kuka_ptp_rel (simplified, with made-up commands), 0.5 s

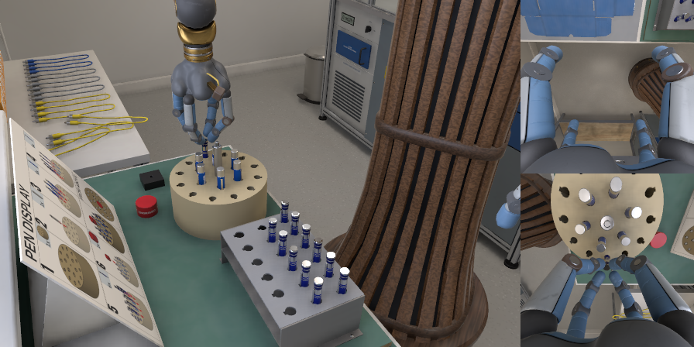R joints 86 85 -98 129 80 -87 122, 486 -430 969, 0 0 -100, 19 -98 0, 18, tips 0 -19 178, 18 0 178, 0 18 178, -19 0 178. L joints 52 101 -87 98 101 -91 148, 701 292 1149, 0 0 -100, 20 -98 0, 195, tips 0 110 179, 110 0 179, 0 -110 179, -110 0 179. Torso joints 353. Camera 1229 142 1482, -72 -41 -56, -50 87 1

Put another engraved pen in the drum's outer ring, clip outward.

R: PTP_REL {A1 -14.64, A2 4.95, A3 8.14, A4 -2.83, A5 8.91, A6 -3.41, A7 -19.46}
R: GRIP(22.6)
R: SET_thumb({thumb_x 0.0, thumb_y -1.5, thumb_z 0.7})
R: SET_index({index_x 0.7, index_y 0.0, index_z 1.4})
R: SET_middle({middle_x 0.0, middle_y 1.0, middle_z 1.2})
L: PTP_REL {A1 -0.10, A2 0.39, A3 0.37, A4 -0.33, A5 0.45, A6 -0.39, A7 -0.14}
SET_torso({t1 -6.5})
